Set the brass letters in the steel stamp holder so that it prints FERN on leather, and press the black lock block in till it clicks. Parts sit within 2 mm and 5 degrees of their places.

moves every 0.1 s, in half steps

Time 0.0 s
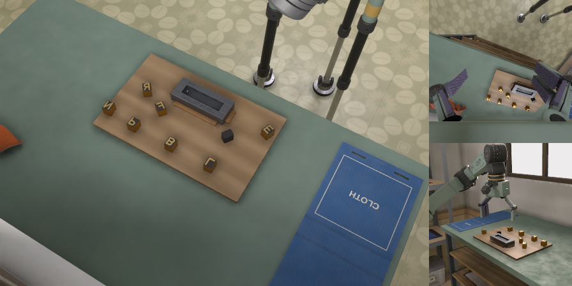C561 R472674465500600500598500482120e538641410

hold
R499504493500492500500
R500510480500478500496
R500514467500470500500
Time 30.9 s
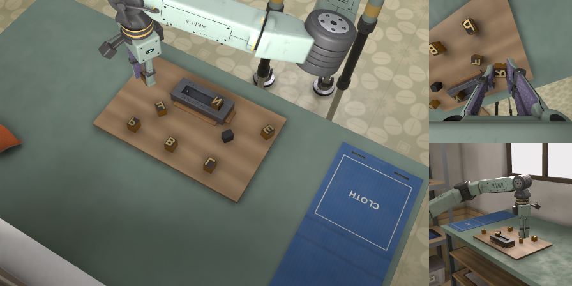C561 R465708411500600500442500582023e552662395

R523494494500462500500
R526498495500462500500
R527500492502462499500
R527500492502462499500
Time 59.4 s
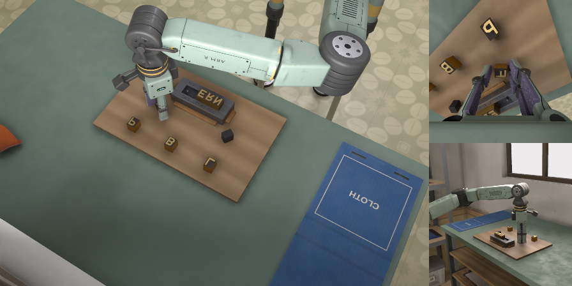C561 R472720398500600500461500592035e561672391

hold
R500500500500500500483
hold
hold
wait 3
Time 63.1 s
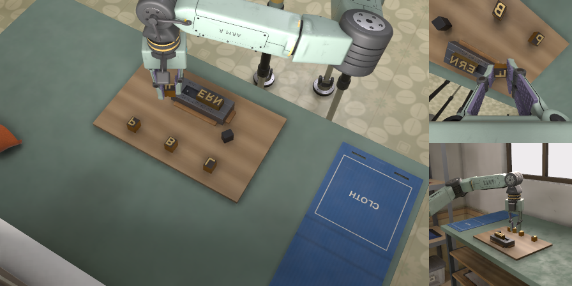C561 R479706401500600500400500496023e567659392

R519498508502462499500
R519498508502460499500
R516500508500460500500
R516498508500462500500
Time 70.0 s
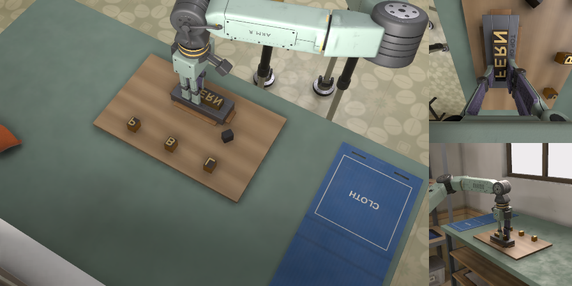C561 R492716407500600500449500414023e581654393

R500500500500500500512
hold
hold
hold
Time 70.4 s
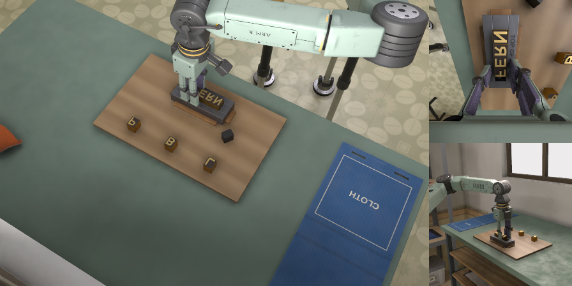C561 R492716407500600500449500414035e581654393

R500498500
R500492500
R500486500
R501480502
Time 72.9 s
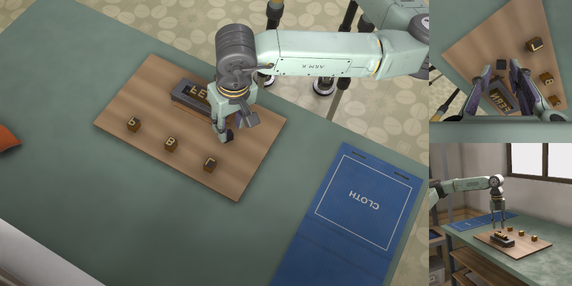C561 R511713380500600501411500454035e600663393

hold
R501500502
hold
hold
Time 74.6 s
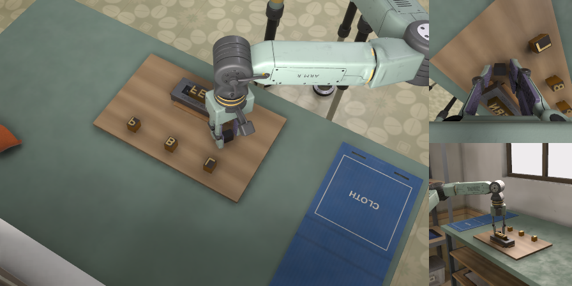C561 R510720381500600500410500456035e599666392

hold
R500502500
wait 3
R500494500500500500494
R498490501
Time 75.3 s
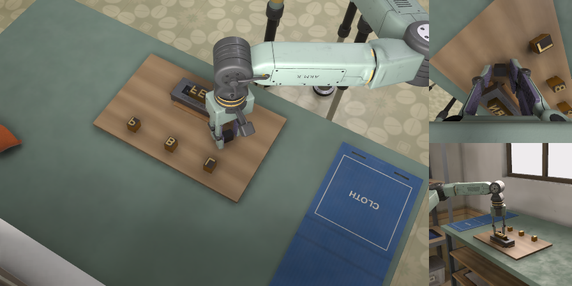C561 R510720381500600500410500456035e600666392

hold
hold
hold
R500500500500500500485
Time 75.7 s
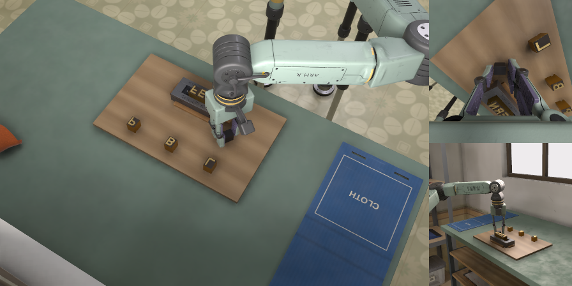C561 R510719381500600500410500456029e599665392

hold
hold
hold
hold
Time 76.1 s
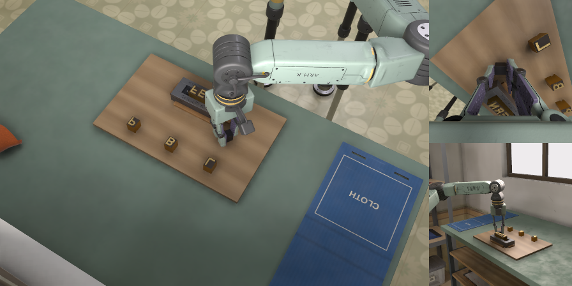C561 R510719381500600500410500456023e599665392

hold
hold
hold
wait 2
R502494499
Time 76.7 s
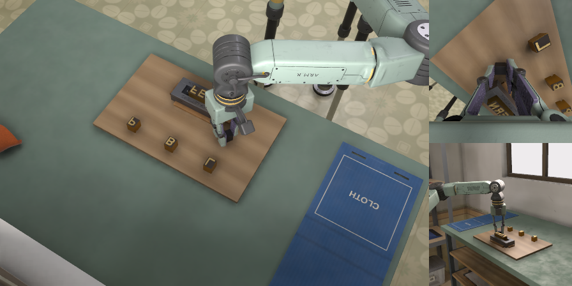C561 R510719381500600500410500456022e599665392

R502488499
R500480500
R498474501
R500466500
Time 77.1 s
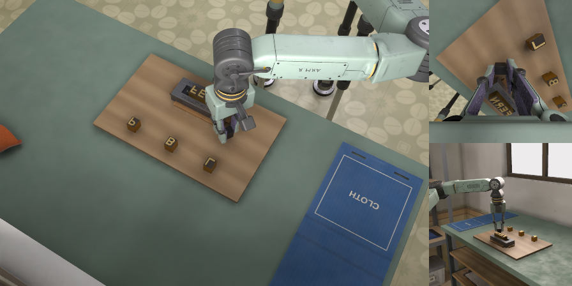C561 R510715381500600500410500456022e599663393

R500462500500498500500
R501462502500488500500
R498464504499478498500
R491468512500472500500
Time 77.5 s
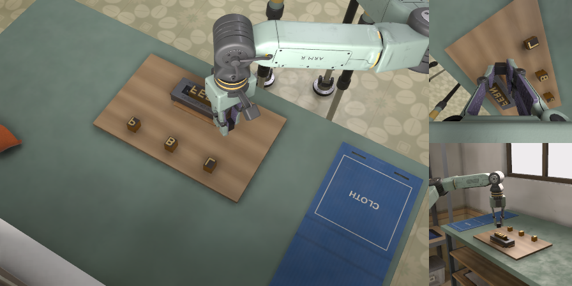C561 R510707381500600500415500447022e599659394

R482474522500472500500
R473484534500470500500
R465494543500470500500
R462500548500472500500
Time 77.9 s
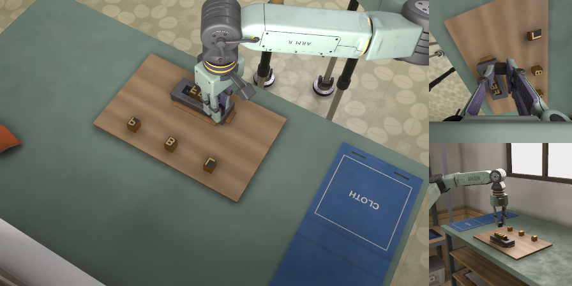C561 R504704389500600500429500430022e594654394

R458500551500472500500
R458500551501472502500e462490500
R458500551501472502500e459490499
R460500547500476500500e460488501
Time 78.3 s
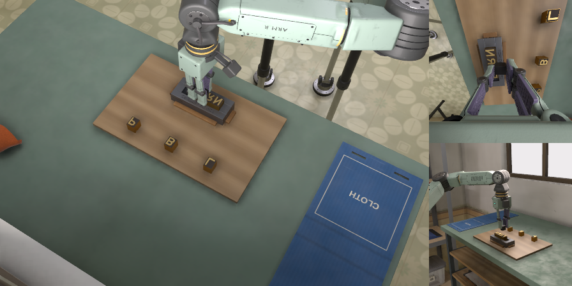C561 R495704399500600500444500417022e586651395

R460500547500482500500
R463500544501490502500
R468502538
R477512526
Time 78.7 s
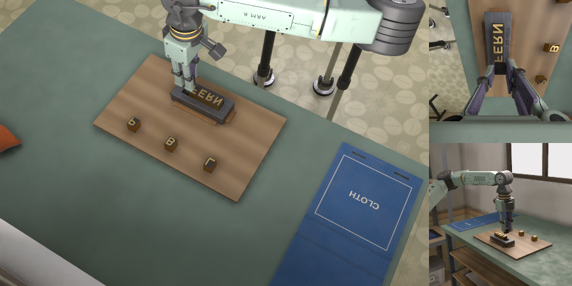C561 R488704408500600500449500414022e578649395

R488522514
R495518507
R498506501500500500500
R500500500
hold
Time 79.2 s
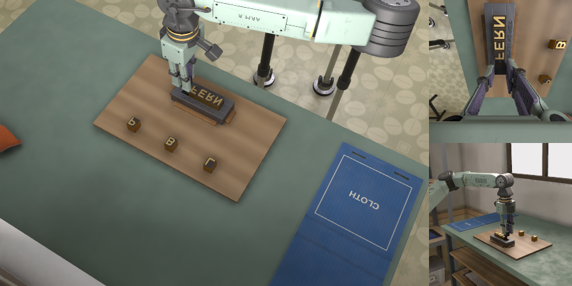C561 R487707409500600500449500414022e576650395

hold
R500502500
R500508500
R500512500
R503512500
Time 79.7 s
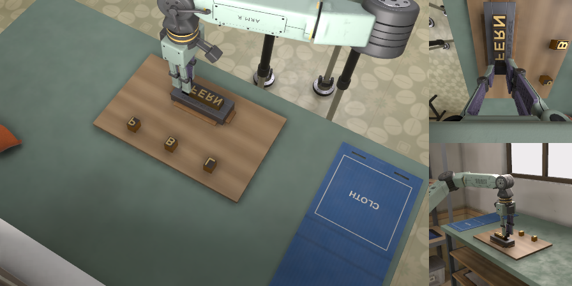C561 R487709409500600500449500414022e576650395

R503512500
R500512500
R499510498
R500508500
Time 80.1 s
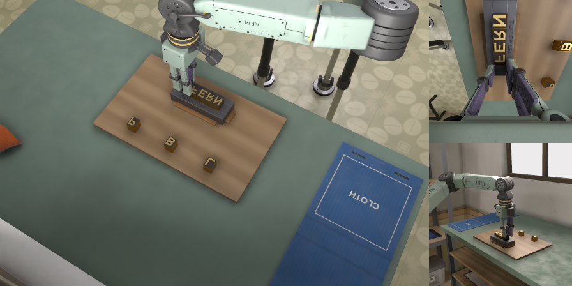C561 R487711409500600500449500414022e576651394

R500508500
R500506500
hold
R501500502
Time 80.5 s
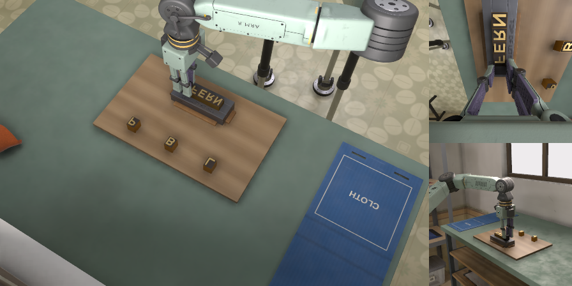C561 R487712409500600500449500414022e576651394

hold
R501500502
hold
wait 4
R498500501
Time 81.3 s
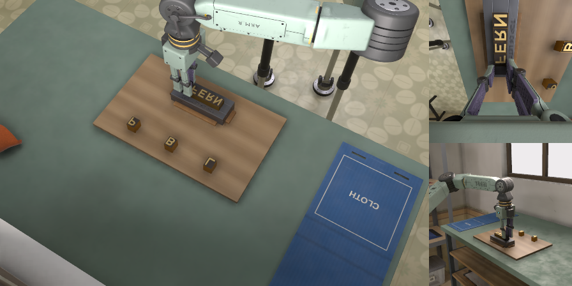C561 R487712409500600500449500414022e576651394

R498502501
hold
R500504500
R500504500
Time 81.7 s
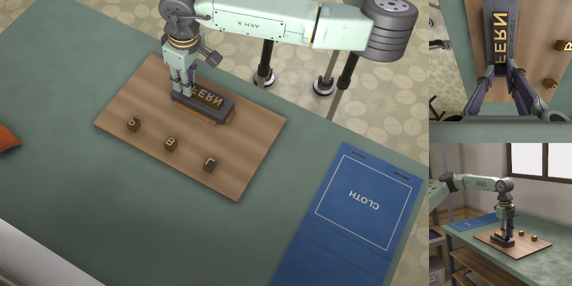C561 R487713409500600500449500414022e576652394

R500506500
R500506500
R500500500
hold
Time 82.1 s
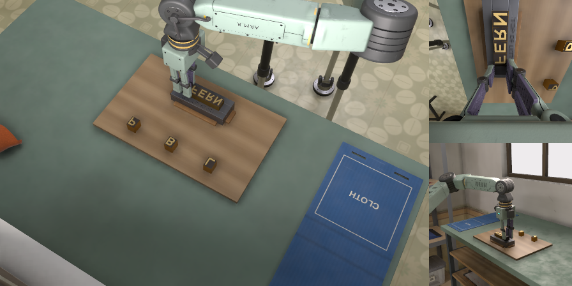C561 R487713409500600500449500414022e576652394

R500496500
hold
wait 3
R503500500
hold
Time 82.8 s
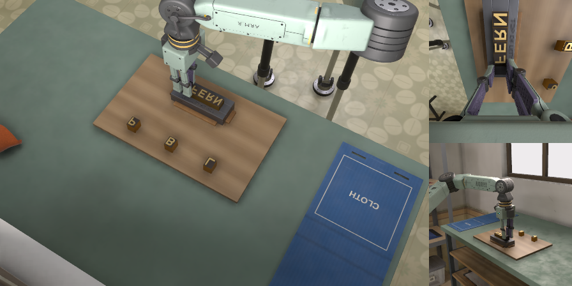C561 R487713409500600500449500414022e576652394

hold
R500502500
R500504500
R500506500
R500508500
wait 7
R500504500
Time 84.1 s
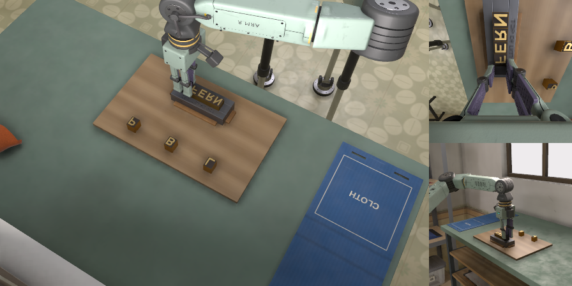C561 R487713409500600499449499414022e576651394

R500500500
hold
hold
R499500498
hold
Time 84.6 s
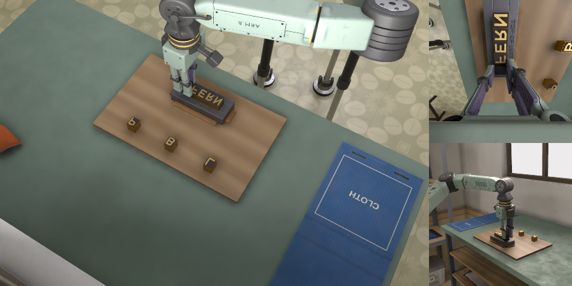C561 R487713409500600500449500414022e576651394

hold
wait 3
R502502499
hold
R499502498
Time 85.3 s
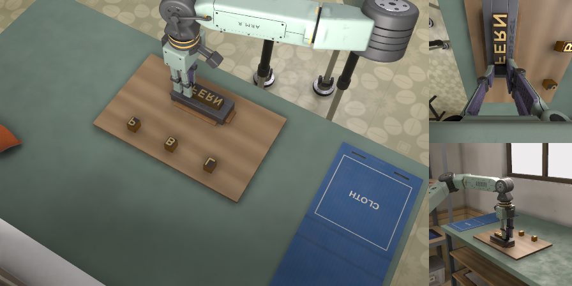C561 R487713409500600500449500414022e577652394

R497502500
R500504500
R500506500
R500506500
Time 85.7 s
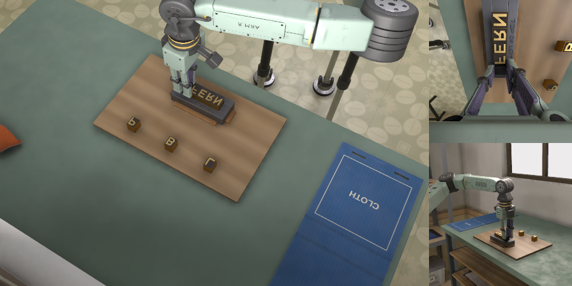C561 R487713409500600500449500414022e576652394

R499506498
R499506498
hold
R499506498
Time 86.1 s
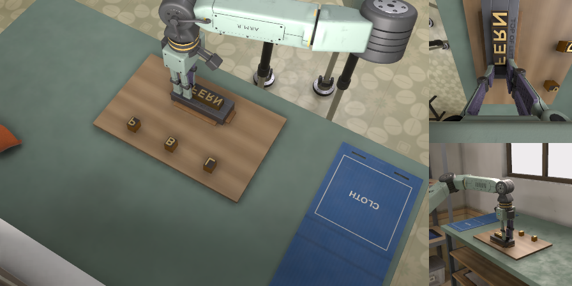C561 R487714409500600500449501414022e576652394

R500506497
R500506497
hold
R500506500
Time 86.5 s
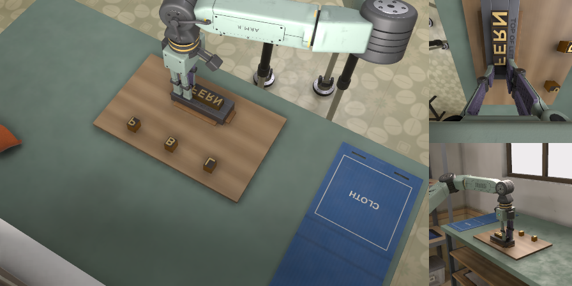C561 R487715409500600501449500414022e576653394

hold
R500500500
R500500497
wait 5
R500498497
hold
R502496499
hold
hold
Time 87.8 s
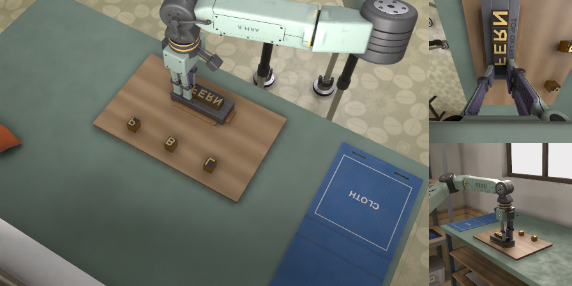C561 R487715409500600500449500414022e576652394

hold
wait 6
R499498498499500498515
hold
hold
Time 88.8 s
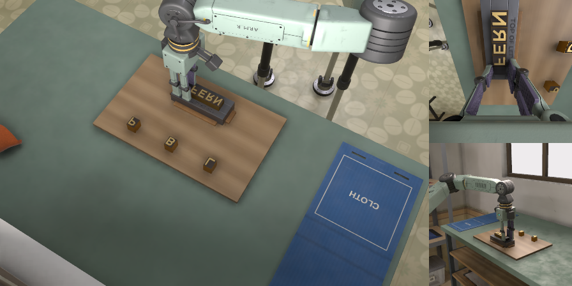C561 R487715409500600500449500414034e576652394

hold
hold
R500494500
R500488500500500500508
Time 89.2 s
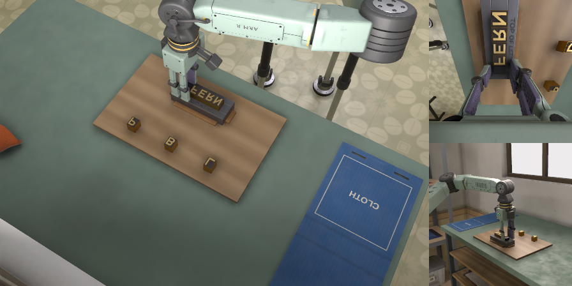C561 R487714409500600500449500414038e576652394

R500480500
R500474500500500500515
R499470498
R499470498500500500509
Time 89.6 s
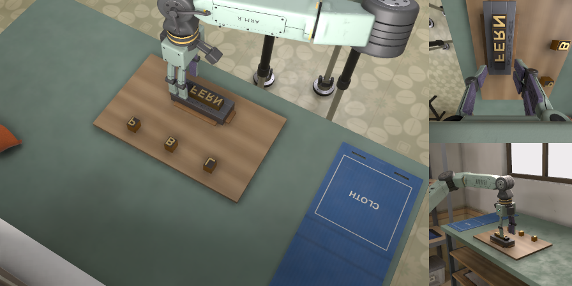C561 R487709409500600500449500414054e576650395

R500466500
R504462499500500500509
R513460497
R519458495500500500510
